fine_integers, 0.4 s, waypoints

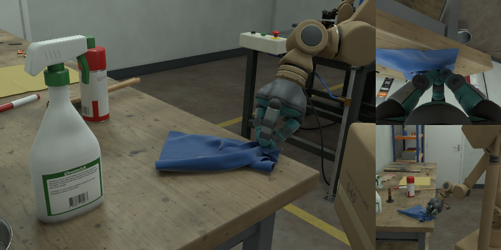R 426 128 939, 33 46 -82, -64 75 16, 2, tips 0 -10 119, 11 6 120, -11 6 121. Camera 529 867 1273, 7 -92 -39, -100 -9 2
42589,12810,93873,-8459,24639,4708,222,0,-973,11884,1060,612,12031,-1088,628,12054

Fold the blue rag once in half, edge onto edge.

42587,12810,93873,-8456,24643,4708,3568,0,-2773,11940,2380,1402,11870,-2446,1462,11948
